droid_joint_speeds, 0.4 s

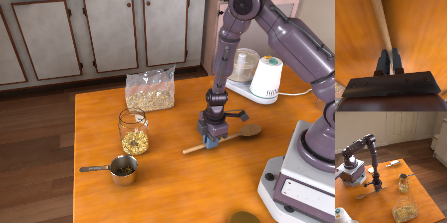R joints -1 48 -10 126 49 10 72, 300 -44 22, 1 0 -100, -81 59 -1, 11. Camera 84 583 664, 41 -67 -62, -86 -52 0

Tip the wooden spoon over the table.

[0.06, 0.07, 0.06, -0.04, 0.02, -0.06, -0.03, 1.00]
